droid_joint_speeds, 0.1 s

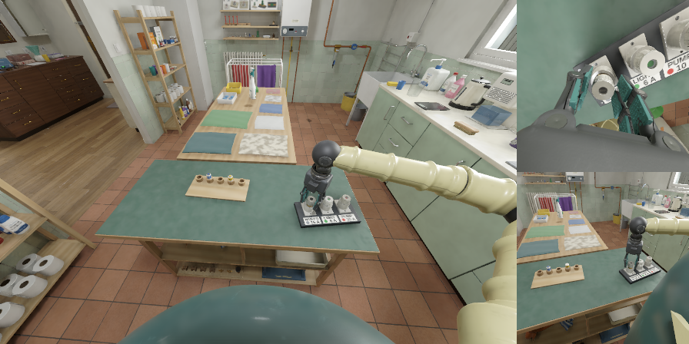R joints 86 55 92 127 -93 -91 109, 582 -181 86, 0 0 -100, -60 -80 0, 44. Torso joints 639. Camera 133 4 643, 73 5 -68, 6 -100 0

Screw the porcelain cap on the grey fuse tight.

[0.03, 0.00, -0.04, 0.00, 0.01, 0.03, -1.84, 0.60, 0.003]
